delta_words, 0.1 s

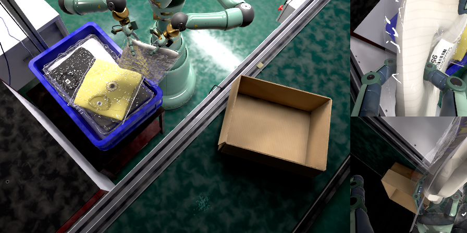R -117 863 575, 34 79 -52, 14 50 85, 83, tips 0 -50 97, 0 56 94. L -68 905 580, -66 67 -34, -5 41 91, 3, tips 0 10 95, 0 -4 96. Camera 1486, 3 94 33, 100 -4 0

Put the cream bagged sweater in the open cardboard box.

R left 3 up 4 away 3 tipaway 0t500501500i500505496 L near 1 tipaway 0 close 3t500484492i500522484
